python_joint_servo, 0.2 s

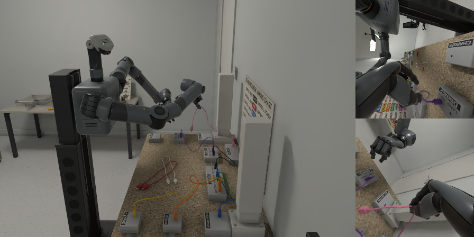R joints 75 7 -46 61 -114 53 135, 580 271 292, 47 15 -87, -6 99 14, 0, tips 16 42 124, 24 49 125, 6 45 63, -14 43 57. L joints 66 110 -118 97 0 69 -5, 402 411 152, 55 -39 -74, 40 90 -17, 11, tips 17 -27 124, 25 -66 125, 6 -44 75, -13 -40 67. Torso joints 648. Base. Camera 497 -1399 808, -3 94 -34, 100 3 0
right.servo_j([1.309, 0.117, -0.809, 1.063, -1.984, 0.919, 2.363])
right.gripper.move(0.000)
right.move_thumb(0.016, 0.042, 0.124)
right.move_index(0.024, 0.049, 0.125)
right.move_middle(0.006, 0.045, 0.063)
right.move_ring(-0.014, 0.043, 0.057)
left.servo_j([1.149, 1.920, -2.067, 1.689, 0.001, 1.202, -0.095])
left.gripper.move(0.011)
left.move_thumb(0.017, -0.027, 0.124)
left.move_index(0.025, -0.066, 0.125)
left.move_middle(0.006, -0.044, 0.075)
left.move_ring(-0.013, -0.040, 0.067)
torso.move(0.648)
base.move(0.000, 0.000, 0.000)

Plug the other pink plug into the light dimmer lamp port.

right.move_thumb(0.019, 0.063, 0.115)
right.move_index(0.022, 0.029, 0.115)
right.move_middle(0.006, 0.044, 0.064)
right.move_ring(-0.013, 0.043, 0.056)
left.move_thumb(0.017, -0.027, 0.123)
left.move_middle(0.006, -0.044, 0.074)
